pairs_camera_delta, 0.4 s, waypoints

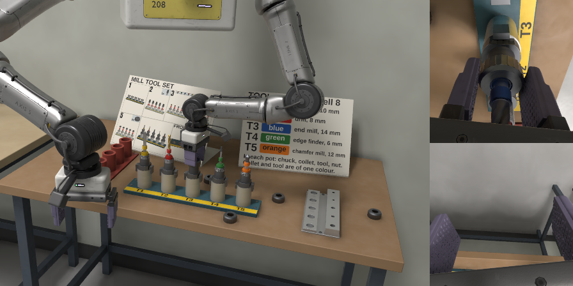R -260 150 905, -6 93 37, -100 -5 -4, 94. L -65 51 1436, -6 92 38, -44 32 -84, 42. Base. Camera 736, 6 -92 -38

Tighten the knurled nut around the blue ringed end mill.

R: position x=+0 y=+0 z=+0 | L: position x=+0 y=+0 z=+0 rotation rx=+0.0 ry=+0.2 rz=+0.1 grip=+15 | base forward=+0 left=+0 turn_left=+0.0
